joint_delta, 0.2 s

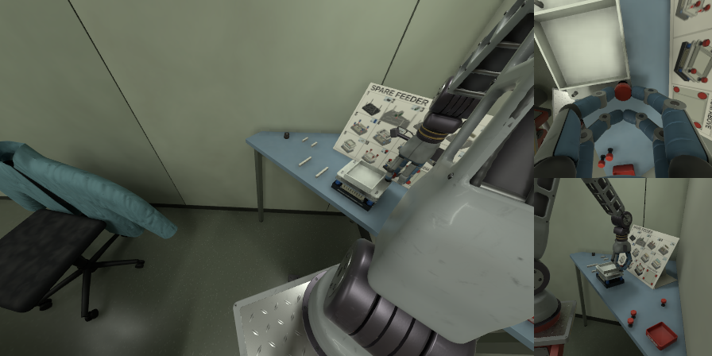R joints 54 18 123 0 40 20, 556 -357 114, 0 0 -100, 27 -96 0, 19, tips 18 -17 146, 18 18 146, -18 6 142, -18 -6 142. Torso joints 355. Base. Camera 307 166 527, 66 -21 -73, -30 -95 0

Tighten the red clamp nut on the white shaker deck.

R493492513499496796485t500511496i500482493m500495498r500505498 B500500500
